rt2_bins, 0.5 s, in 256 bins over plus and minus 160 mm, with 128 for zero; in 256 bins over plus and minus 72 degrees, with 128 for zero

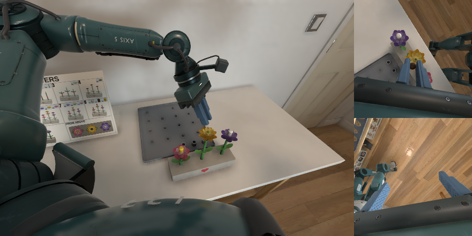R 229 -542 1148, 0 0 -100, 0 -100 0, 110. L 403 86 1071, -4 -49 -87, -100 8 0, 14. Base. Head 26 44. Camera 103 36 1356, 65 31 -70, 44 -90 0

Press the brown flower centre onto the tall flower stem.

0 128 128 128 128 128 128 0 120 115 124 127 128 129 235 128 128 128 128 128
